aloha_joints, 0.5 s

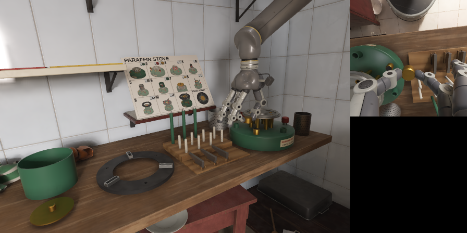R joints 23 39 48 104 -52 63 -78, 584 127 153, 0 0 -100, -20 98 0, 25, tips 0 -26 175, 30 101 174, 0 22 177, -30 99 175. Torso joints 804. Base. Camera -77 487 355, 96 -12 -25, -14 -99 -6
[0.396, 0.675, 0.837, 1.809, -0.914, 1.097, -1.355, 0.16, 0.000, -0.026, 0.175, 0.030, 0.101, 0.174, 0.000, 0.022, 0.177, -0.030, 0.099, 0.175, 0.804, 0.000, 0.000, 0.000]

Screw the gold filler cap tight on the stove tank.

[0.389, 0.662, 0.763, 1.779, -0.856, 1.088, -1.102, 0.07, 0.000, -0.006, 0.167, 0.030, 0.101, 0.174, 0.000, -0.007, 0.164, -0.030, 0.099, 0.175, 0.804, 0.000, 0.000, 0.000]
